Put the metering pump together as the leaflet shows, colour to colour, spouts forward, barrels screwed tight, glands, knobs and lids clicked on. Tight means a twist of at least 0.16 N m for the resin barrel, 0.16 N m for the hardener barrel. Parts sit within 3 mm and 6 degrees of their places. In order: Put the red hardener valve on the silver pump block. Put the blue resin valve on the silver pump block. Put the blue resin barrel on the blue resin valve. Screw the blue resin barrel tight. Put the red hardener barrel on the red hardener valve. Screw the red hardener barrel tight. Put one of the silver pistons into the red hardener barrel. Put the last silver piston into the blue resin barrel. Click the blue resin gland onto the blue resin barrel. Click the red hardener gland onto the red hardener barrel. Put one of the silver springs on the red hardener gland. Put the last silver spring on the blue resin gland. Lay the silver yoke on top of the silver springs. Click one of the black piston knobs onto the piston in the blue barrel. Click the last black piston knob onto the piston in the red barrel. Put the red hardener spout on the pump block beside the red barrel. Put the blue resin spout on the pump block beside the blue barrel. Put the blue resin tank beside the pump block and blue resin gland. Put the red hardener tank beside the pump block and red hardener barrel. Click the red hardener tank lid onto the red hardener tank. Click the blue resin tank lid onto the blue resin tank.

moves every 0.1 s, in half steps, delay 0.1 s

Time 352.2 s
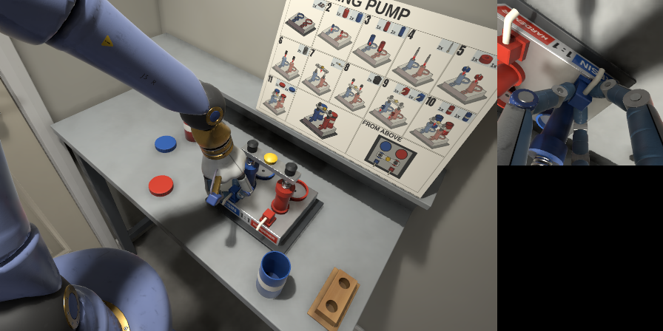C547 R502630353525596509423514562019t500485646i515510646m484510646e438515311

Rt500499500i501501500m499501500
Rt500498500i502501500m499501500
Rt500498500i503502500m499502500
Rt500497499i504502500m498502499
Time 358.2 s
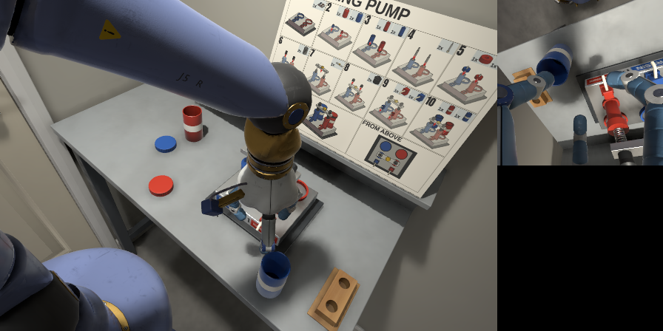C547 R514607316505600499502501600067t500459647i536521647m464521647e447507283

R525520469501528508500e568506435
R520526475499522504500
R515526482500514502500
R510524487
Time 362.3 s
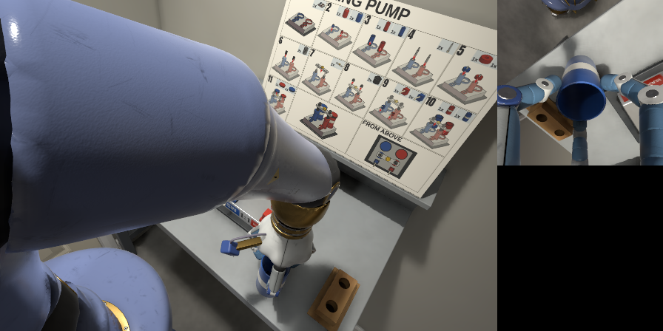C547 R521627307500600499524501597051t500468647i530517647m470517647e473513265

Rt500511496i486492495m514492495
Rt500516493i479487490m521487490
Rt500517494i479488491m521487491
Rt500516494
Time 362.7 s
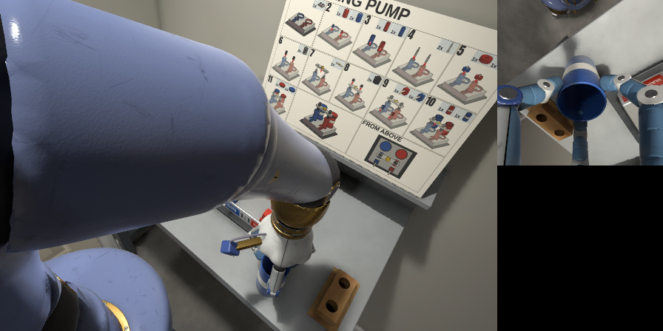C547 R521627307500600499524501597048t500470646i528516646m472517646e473513265

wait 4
R500494500
R500490500
R500480500
R502470500
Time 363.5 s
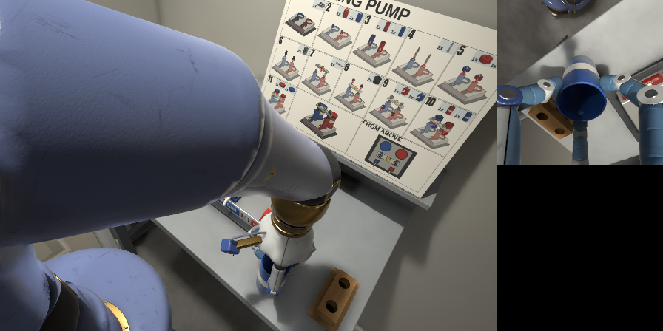C547 R521625307500600499524501597048t500470646i528516646m472516646e472513265

R500460500
R500450500
R500444500500506500500e455486518
R502438500500512500500
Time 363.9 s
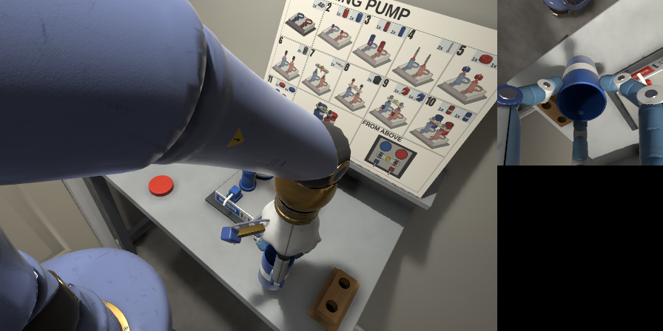C547 R521616307500600499525501597048t500470646i528516646m472516646e465510268

R500438502500520500500
R499438506500528500500
R498438512500534502500
R499440518500534502500
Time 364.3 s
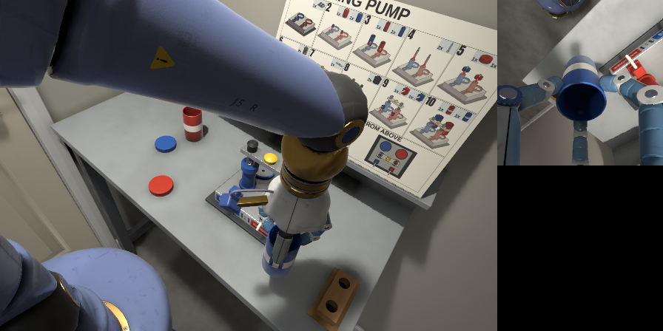C547 R521602308500600500541500591047t500470646i528516646m472516646e453507276

R501442524500532502500
R500444530500532500500i479489491m519487491
R499448536500532500500
R499450538500532500500
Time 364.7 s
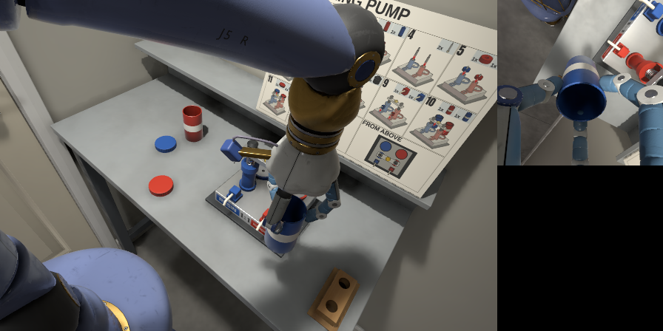C547 R520590314500600499562500579047t500470646i528516646m472516646e449507281

R503452537500532500500
R503452539502534500500
R502454541502532502500e550506459
R500456544500532502500
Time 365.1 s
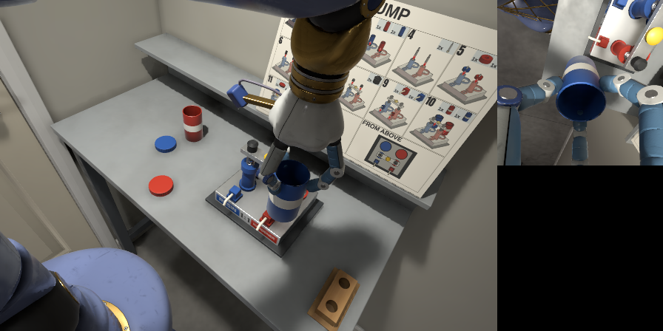C547 R520579322500600500579500561047t500470646i528516646m472516646e452507278

R501464549500532500500
R500472557500532500500
R502480561502534500500
R504488561502534500500
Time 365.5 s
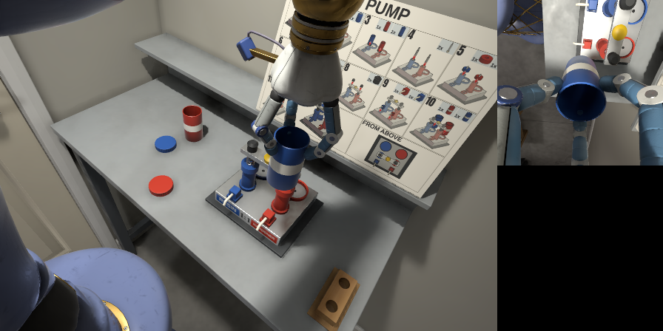C547 R520572333499600499591501541047t500470646i528516646m472516646e464509274

R501494563500532500500
R499498564500532500500
R501502565502532498500
R501502563502532498500
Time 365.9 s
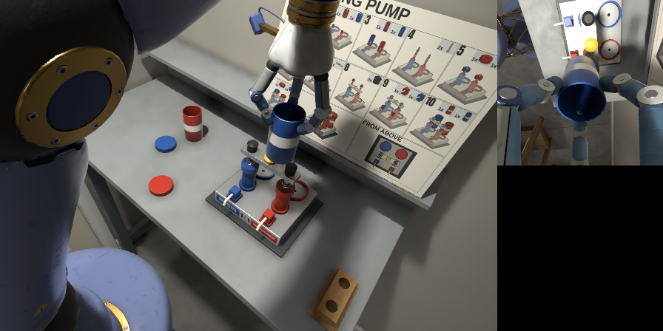C547 R520571347499600499599501517047t500470646i528516646m472516646e475513279

R501500563502532500500
R501500563500532500500
R501502563500522498500
R499504563502510498500e530526545
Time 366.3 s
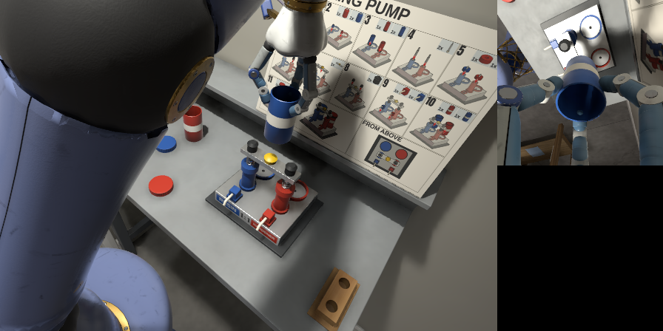C547 R520571360499600499600501494047t500470646i528516646m472516646e482518288

R500512559
R501526551
R501542538
R500554526
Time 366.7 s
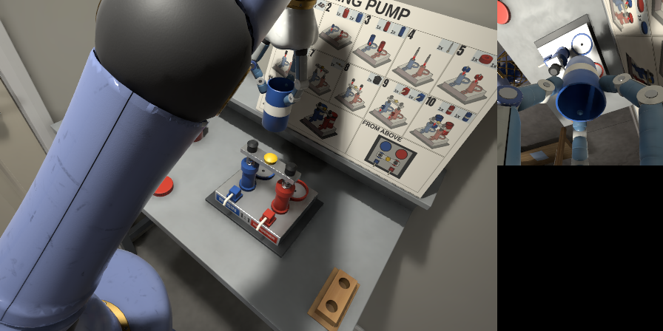C547 R520575372499600500600501491047t500470646i528516646m472516646e488524298

R500560512
R500560502
R500560498e513506492
R500560500
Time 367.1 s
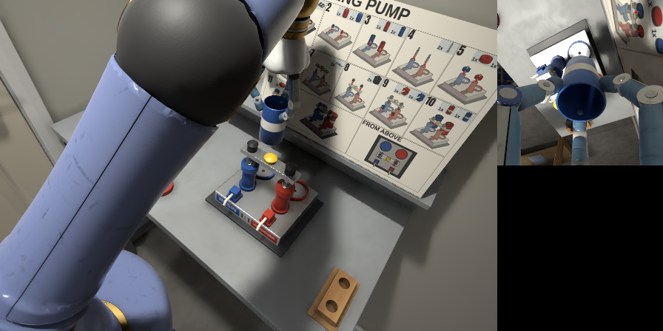C547 R520588375499600500600501491047t500470646i528516646m472516646e490526300

R500562500m520489492
R500560500
R500556500
R500550500
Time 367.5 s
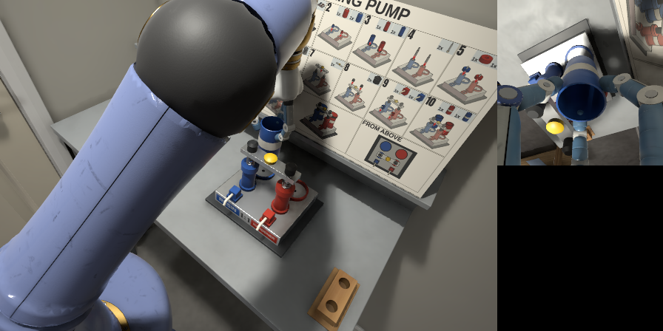C547 R520602375499600500600501492047t500470646i528516646m472516646e493528299

R498542500e514512500
R498534500
R500522500
R500512500
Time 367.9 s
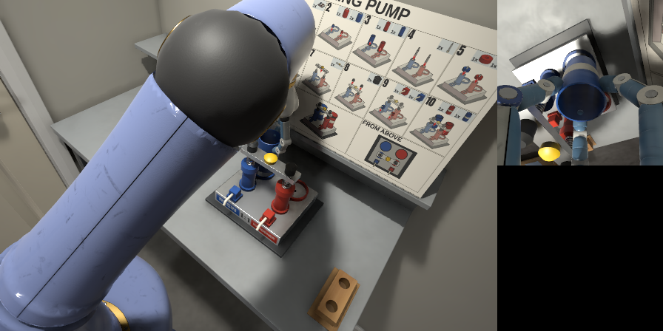C547 R520611375499600500600501492047t500470646i528516646m472516646e496530299

hold
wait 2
R500500500
R498500500
R494502497
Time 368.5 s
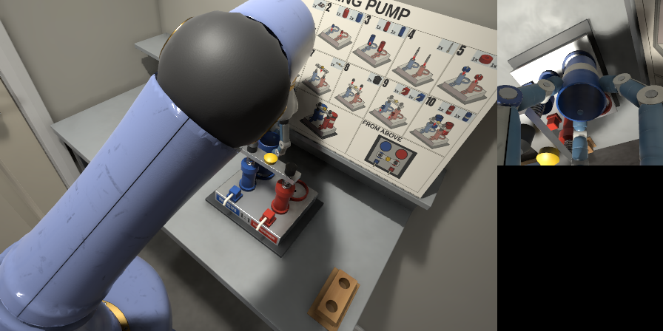C547 R520612375499600500600501492047t500470646i528516646m472516646e496530300

hold
R498502500
hold
R500502500
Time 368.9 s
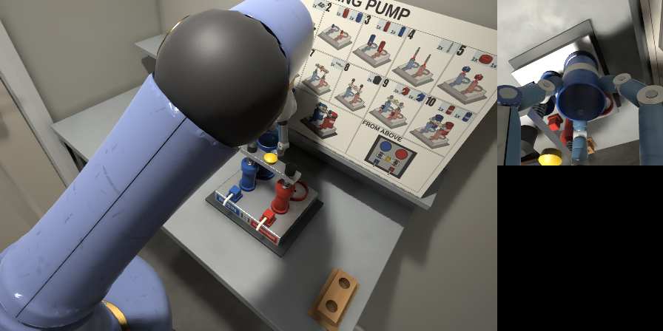C547 R519612375499600500600501491047t500470646i528516646m472516646e496530299

R500502500
R500502500
R500502500
hold
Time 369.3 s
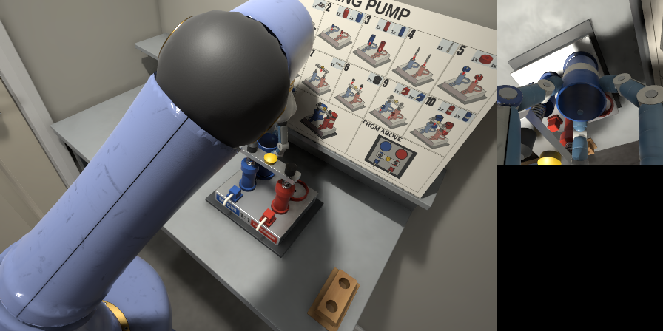C547 R519613375499600500600501492047t500470646i528516646m472516646e496530299

R500502500
hold
R500502500
R498502498
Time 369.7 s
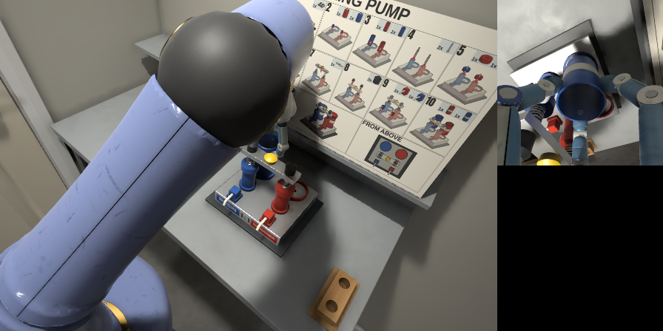C547 R519613375499600500600501492047t500470646i528516646m472516646e496530300

R498504498
hold
R502502500
hold
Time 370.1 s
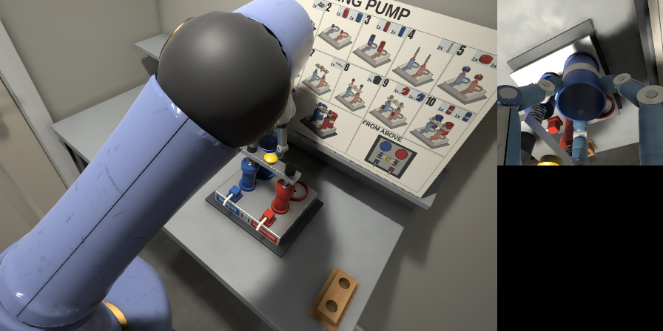C547 R519614374499600500600501492047t500470646i528516646m472516646e496530299

R500502500
Ri480488492m520488492
R500502500
R500502500
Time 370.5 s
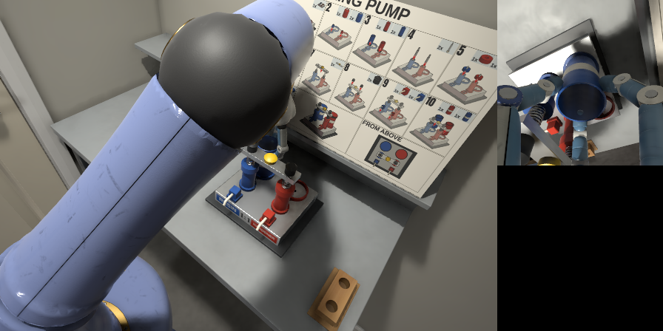C547 R519615374499600500600501492047t500470646i528516646m472516646e496530300

R500504500
hold
R500500500
hold
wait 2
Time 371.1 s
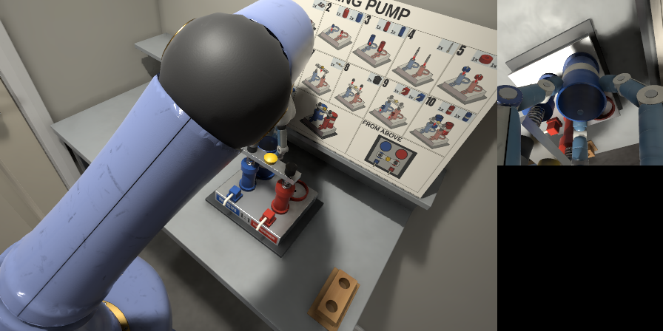C547 R519615374499600500600501492050t500468646i529517647m471517647e496531300

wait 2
Rt500515494i481489492m519489492
Rt500507498i491494497m509494497
Rt500499500i500500501m500500501
Ri501500500m499500500
Rt500499500i501501500m499501500
Rt500498500i501501500m498501500
Rt500497500i502502500m497502500
Rt500492500i506503500m494503500
Ri505503500m496503500
Ri503501500
Rm499500500
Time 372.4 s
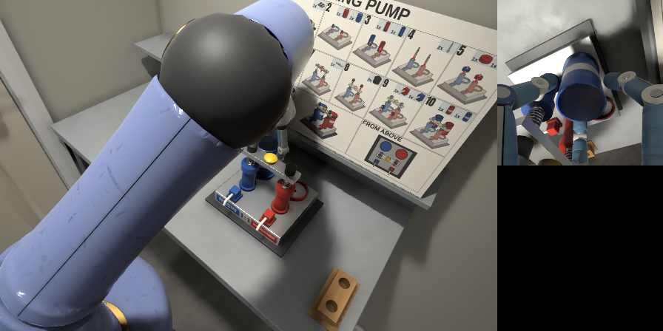C547 R519615374499600500600501492063t500461647i534520647m466520647e496531300

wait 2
R500494500
R500488500
R500478500
R498470500
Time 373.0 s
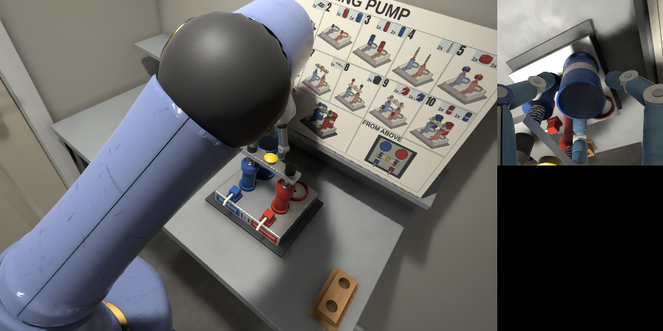C547 R519614375499600500600501492065t500460646i535520647m465520647e496530300

R496460501
R493452507
R479456517
R466468529498496500500
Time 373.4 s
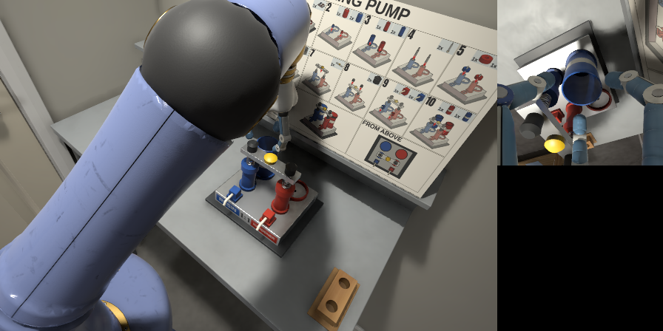C547 R519606375500600501600501492065t500460646i535520647m465520647e493528299

R456482540498484500500
R453494544500472500500e500512528
R452500542500468500500
R452500542500468500500
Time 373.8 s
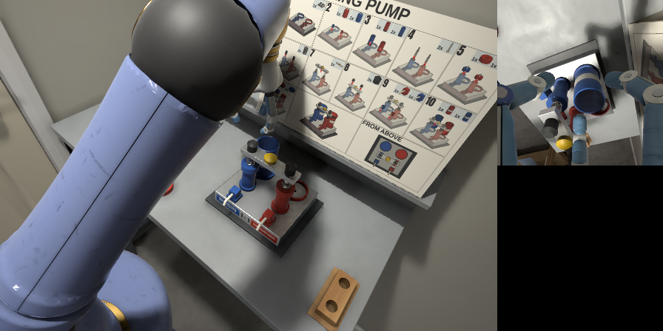C547 R510601383500600500600500503065t500460646i535520647m465520647e491529305

R449500543500468500500
R451500546502466500500
R451500544502466500500
R449500543500468500500
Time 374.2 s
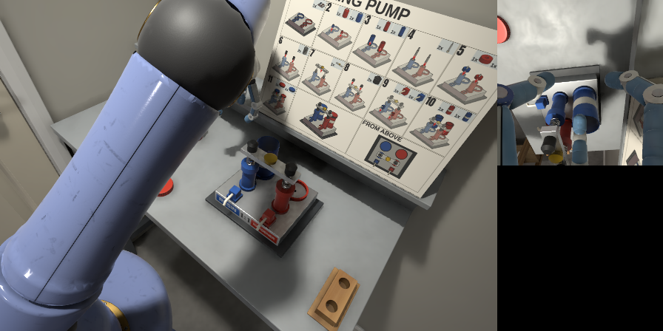C547 R499601392500600500596500527065t500460646i535520647m465520647e490531312

R449500543500468500500e494522540
R451500544500466500500
R454500542502468500500
R451500544502468500500
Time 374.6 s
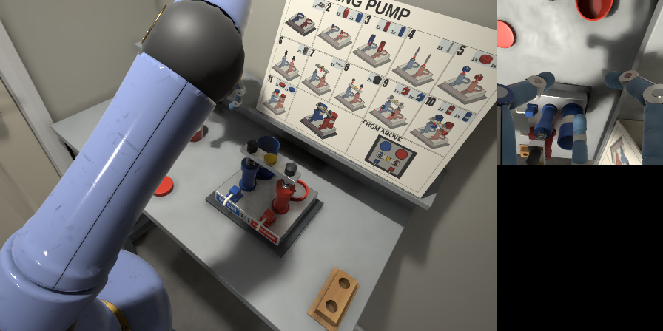C547 R489601401500600499587501550065t500460646i535520647m465520647e488536320

R451502544500468500500
R451508544500468500500
R456522540502470500500
R463534533502476500500
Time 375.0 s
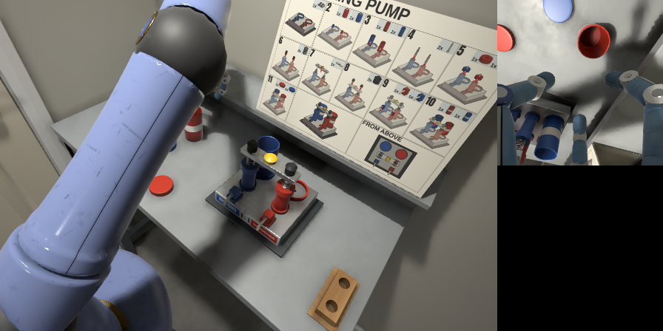C547 R478602410500600499573501569065t500460646i535520647m465520647e483541329

R474542525500488500500
R483546518500496500500e501526518
R488542512
R493534509
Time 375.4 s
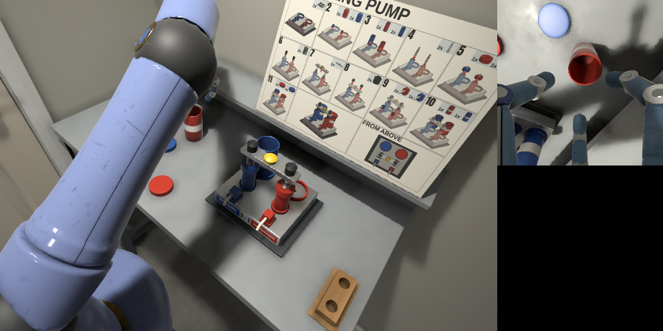C547 R472611416500600499564501577065t500460646i535520647m465520647e481546336

R493522505
R495512503
hold
hold
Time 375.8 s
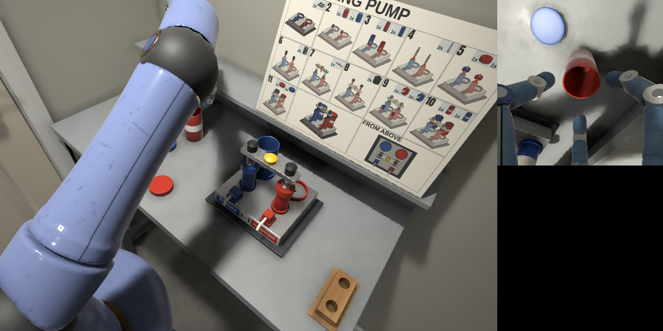C547 R471616417500600499564501577065t500460646i535520647m465520647e481549337

hold
R500502500
R500508500
R500510500
R502510500
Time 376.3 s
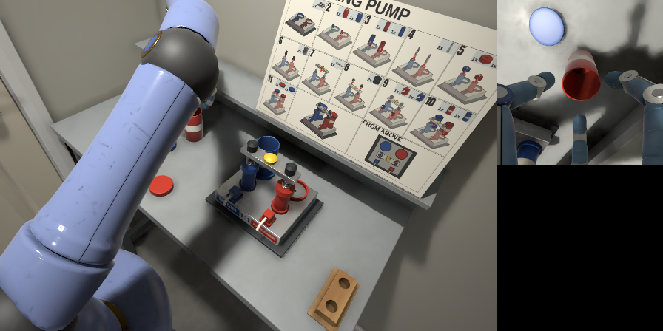C547 R471617417500600499564501577065t500460646i535520647m465520647e481549337

R502510500
R500512500
R500512500
R500510500
